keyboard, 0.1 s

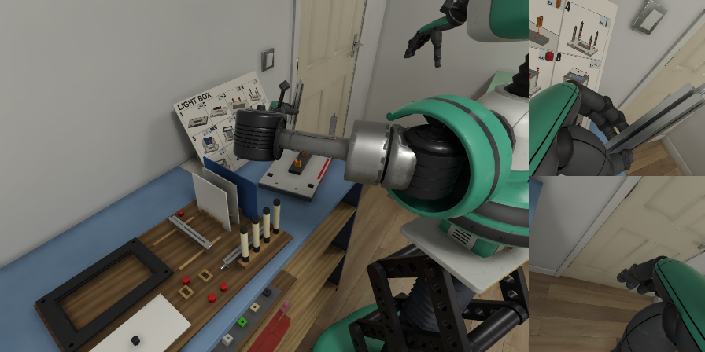R 516 300 1028, 0 100 0, -48 0 88, 96, tips 15 -12 123, 21 106 124, 4 106 125, -13 107 122, -28 104 102. L 100 477 1022, 71 36 60, 66 -4 -75, 15, tips 15 -32 124, 24 -61 125, 6 -61 125, -10 -43 56, -22 -42 51. Base. Camera 1554, 0 60 80, 100 1 0

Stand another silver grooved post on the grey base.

L> d2 f4 w6 i2 q1 l1 x14
